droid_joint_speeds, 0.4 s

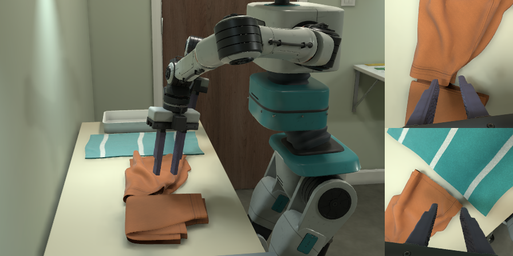R joints 54 46 -64 138 -121 95 143, 351 -121 870, 24 17 -96, -85 -45 -29, 45. L joints 104 40 -120 119 -102 67 9, 421 176 842, 17 3 -99, -93 -33 -17, 40. Torso joints 342. Base. Camera 512 1385 1344, -13 -94 -30, -99 13 0

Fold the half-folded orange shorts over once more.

[0.17, 0.01, -0.01, -0.05, 0.20, 0.09, -0.52, 0.65, -0.04, -0.03, 0.10, -0.16, 0.24, 0.10, 0.44, 0.67, 0.000, 0.000, 0.000, 0.000]
